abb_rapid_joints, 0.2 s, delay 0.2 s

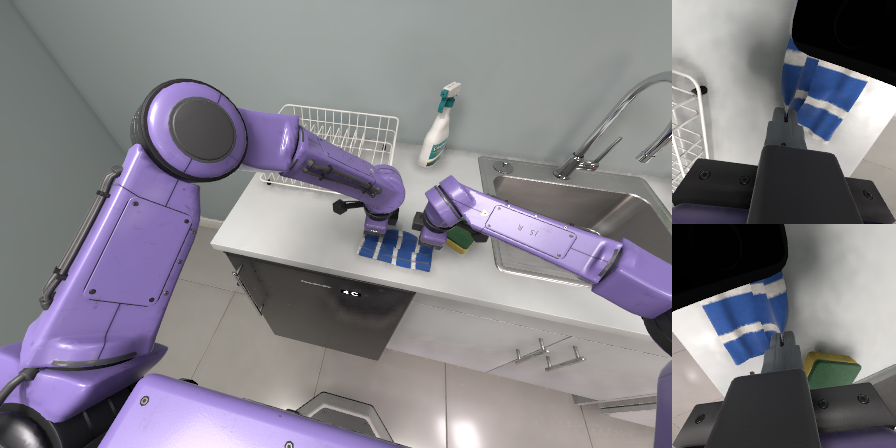R joints 87 36 85 98 43 93 131, 558 -115 49, 28 -2 -96, 96 -6 28, 3. L joints 124 -2 37 87 -46 -49 -11, 563 16 48, 28 0 -96, -96 -1 -28, 3. Torso joints 757. Camera 124 17 598, 61 14 -78, 23 -97 0
T_ROB_R: MoveAbsJ [86.7,35.9,85.4,98.2,43.4,93.0,131.1], vmax, fine, tool0;
T_ROB_R: g_MoveTo 2.6;
T_ROB_L: MoveAbsJ [123.7,-1.9,37.5,86.7,-46.4,-49.0,-10.7], vmax, fine, tool0;
T_ROB_L: g_MoveTo 2.6;
Set_torso [757.1];

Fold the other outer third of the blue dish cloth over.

T_ROB_R: MoveAbsJ [86.8,38.4,84.3,105.6,38.5,92.7,137.0], vmax, fine, tool0;
T_ROB_R: g_MoveTo 4.8;
T_ROB_L: MoveAbsJ [128.8,-4.0,34.8,94.3,-51.8,-41.8,-4.6], vmax, fine, tool0;
T_ROB_L: g_MoveTo 0.0;
